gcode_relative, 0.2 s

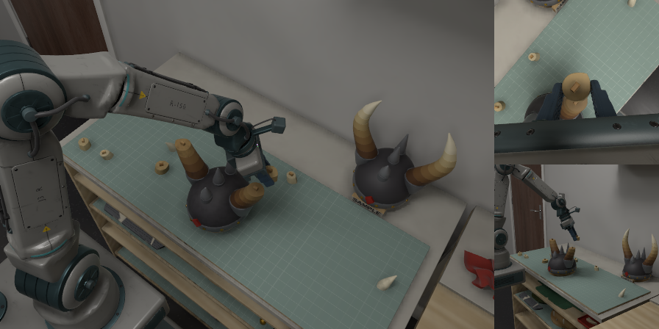R 488 -158 271, 31 -31 -90, -71 -71 0, 37. Base. Camera 9 -441 1042, 49 34 -80, 59 -80 2

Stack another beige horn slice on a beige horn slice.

G91 G1 X-2.8 Y6.1 Z-19.4 A0.0 B0.0 C0.0 S27.1
